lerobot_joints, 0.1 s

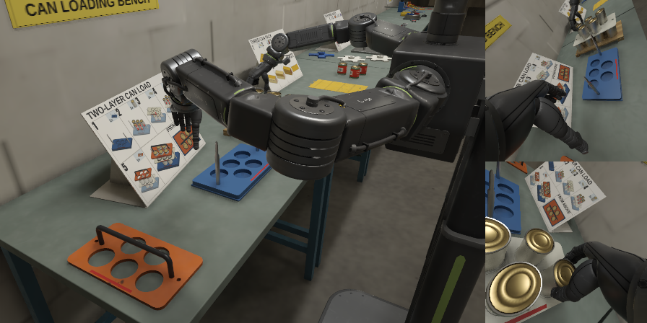R joints 100 44 -117 64 130 -46 -41, 649 -274 155, -1 0 -100, 70 71 -1, 47, tips 13 10 104, 20 70 106, 5 70 105, -8 33 53, -17 33 48. L joints 107 76 -101 101 111 -61 -26, 501 324 242, 0 0 -100, -67 74 0, 81, tips 13 10 103, 18 -89 104, 3 -90 105, -11 -90 102, -24 -88 86. Torso joints 755. Base. Camera 28 911 587, 44 -76 -49, -87 -50 -1
{"right_j1.pos": 100.5, "right_j2.pos": 44.1, "right_j3.pos": -116.7, "right_j4.pos": 64.1, "right_j5.pos": 129.5, "right_j6.pos": -45.7, "right_j7.pos": -41.2, "right_grip.pos": 59, "right_thumb_x.pos": 13.0, "right_thumb_y.pos": 10.1, "right_thumb_z.pos": 104.5, "right_index_x.pos": 20.2, "right_index_y.pos": 69.8, "right_index_z.pos": 105.5, "right_middle_x.pos": 5.0, "right_middle_y.pos": 70.5, "right_middle_z.pos": 105.4, "right_ring_x.pos": -8.2, "right_ring_y.pos": 33.5, "right_ring_z.pos": 53.1, "right_little_x.pos": -17.4, "right_little_y.pos": 32.6, "right_little_z.pos": 48.2, "left_j1.pos": 107.4, "left_j2.pos": 76.2, "left_j3.pos": -100.7, "left_j4.pos": 101.4, "left_j5.pos": 110.8, "left_j6.pos": -61.3, "left_j7.pos": -26.3, "left_grip.pos": 100, "left_thumb_x.pos": 12.6, "left_thumb_y.pos": 10.3, "left_thumb_z.pos": 103.3, "left_index_x.pos": 17.7, "left_index_y.pos": -89.0, "left_index_z.pos": 104.3, "left_middle_x.pos": 3.3, "left_middle_y.pos": -89.5, "left_middle_z.pos": 105.3, "left_ring_x.pos": -10.5, "left_ring_y.pos": -90.1, "left_ring_z.pos": 102.1, "left_little_x.pos": -23.7, "left_little_y.pos": -87.9, "left_little_z.pos": 85.8, "t1.pos": 755.1, "forward.pos": 0.0, "left.pos": 0.0, "turn_left.pos": 0.0}

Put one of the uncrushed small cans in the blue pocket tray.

{"right_j1.pos": 102.2, "right_j2.pos": 43.3, "right_j3.pos": -116.7, "right_j4.pos": 64.0, "right_j5.pos": 128.9, "right_j6.pos": -46.8, "right_j7.pos": -39.0, "right_grip.pos": 41, "right_thumb_x.pos": 16.0, "right_thumb_y.pos": 44.4, "right_thumb_z.pos": 95.4, "right_index_x.pos": 18.3, "right_index_y.pos": 51.5, "right_index_z.pos": 102.5, "right_middle_x.pos": 5.0, "right_middle_y.pos": 52.1, "right_middle_z.pos": 100.5, "right_ring_x.pos": -8.3, "right_ring_y.pos": 33.5, "right_ring_z.pos": 51.5, "right_little_x.pos": -16.5, "right_little_y.pos": 32.6, "right_little_z.pos": 46.6, "left_j1.pos": 107.4, "left_j2.pos": 76.3, "left_j3.pos": -100.7, "left_j4.pos": 101.5, "left_j5.pos": 110.8, "left_j6.pos": -61.3, "left_j7.pos": -26.4, "left_grip.pos": 100, "left_thumb_x.pos": 12.6, "left_thumb_y.pos": 10.3, "left_thumb_z.pos": 103.3, "left_index_x.pos": 17.8, "left_index_y.pos": -89.0, "left_index_z.pos": 104.3, "left_middle_x.pos": 3.3, "left_middle_y.pos": -89.5, "left_middle_z.pos": 105.3, "left_ring_x.pos": -10.6, "left_ring_y.pos": -90.1, "left_ring_z.pos": 102.1, "left_little_x.pos": -23.7, "left_little_y.pos": -87.9, "left_little_z.pos": 85.8, "t1.pos": 755.2, "forward.pos": -0.1, "left.pos": 0.1, "turn_left.pos": 0.0}
